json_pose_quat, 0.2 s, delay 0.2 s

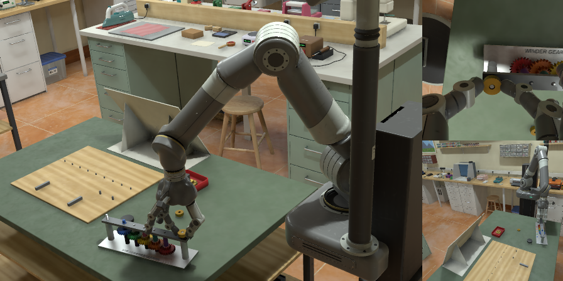R 438 268 109, 0 0 -100, 97 25 0, 21, tips 0 -24 175, 30 97 176, 0 20 177, -30 95 176. Base. Camera -591 1182 1042, 63 -65 -43, -74 -66 -8
{"arm": {"position": [0.438, 0.268, 0.109], "rotation": [0.001, -0.613, -0.790, 0.000], "gripper": 0.021, "thumb": [0.000, -0.024, 0.175], "index": [0.030, 0.097, 0.176], "middle": [0.000, 0.020, 0.177], "ring": [-0.030, 0.095, 0.176]}, "base": [0.000, 0.000, 0.000]}

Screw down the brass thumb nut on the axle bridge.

{"arm": {"position": [0.437, 0.267, 0.109], "rotation": [0.001, -0.881, -0.474, 0.000], "gripper": 0.007, "thumb": [0.000, -0.011, 0.170], "middle": [0.000, 0.001, 0.170], "ring": [-0.030, 0.094, 0.176]}}
